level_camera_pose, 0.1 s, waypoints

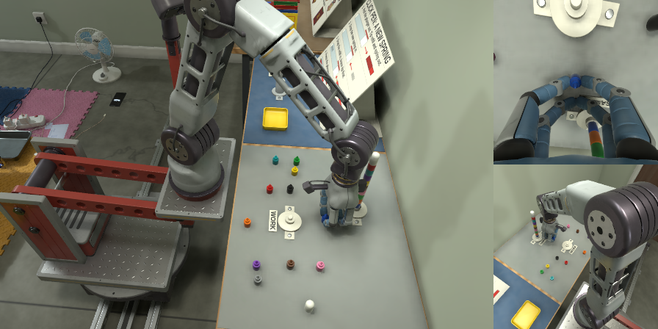R 218 753 514, 0 100 0, -8 0 100, 12, tips 18 -14 146, 18 14 146, -18 6 143, -18 -6 143. Camera 771, 0 74 68, 100 0 0
R554688378500600500492500600012t500500500i500500500m500500500r500500500

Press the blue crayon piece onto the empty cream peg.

R554688378500600500492500600000t500509496i500487495m500494498r500505498
